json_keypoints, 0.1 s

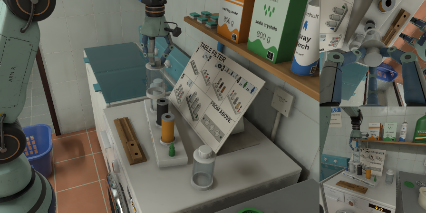R 454 114 296, 0 0 -100, -100 6 0, 32, tips 0 -23 146, 21 12 146, -21 12 146. Base. Camera 169 -694 659, 29 79 -54, 94 -35 0
{"arm": {"points": [454.1, 113.1, 415.8, 479.6, 112.1, 295.7, 427.8, 115.2, 295.9], "thumb": [0.0, -23.3, 146.0], "index": [20.8, 12.3, 145.9], "middle": [-21.0, 12.2, 146.0]}, "base": [0.0, 0.0, 0.000]}

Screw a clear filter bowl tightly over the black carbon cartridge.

{"arm": {"points": [473.1, 98.1, 406.8, 491.9, 96.6, 286.8, 455.0, 98.7, 286.7], "thumb": [0.0, -8.4, 139.4], "index": [3.7, 1.7, 137.3], "middle": [-3.7, 2.2, 137.4]}, "base": [0.0, -0.1, 0.000]}
